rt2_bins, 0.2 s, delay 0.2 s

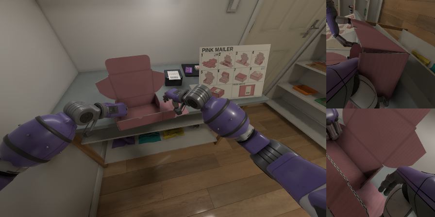R 596 -138 820, 28 2 -96, 88 40 26, 60, tips 15 9 124, 21 84 125, 4 85 125, -12 85 122. L 614 131 800, 68 14 -72, -9 99 10, 3, tips 16 -33 123, 22 -52 124, 3 -51 124, -13 -50 121. Base. Head -11 46. Camera 186 -16 1230, 68 -14 -72, -20 -98 0

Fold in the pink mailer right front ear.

0 102 122 125 137 119 106 95 128 128 128 128 128 128 128 128 128 128 128 128 128 128 128 128 128 128 255 128 128 128 128 128 128 128 128 128 128 128 128 128 128 128 128 128
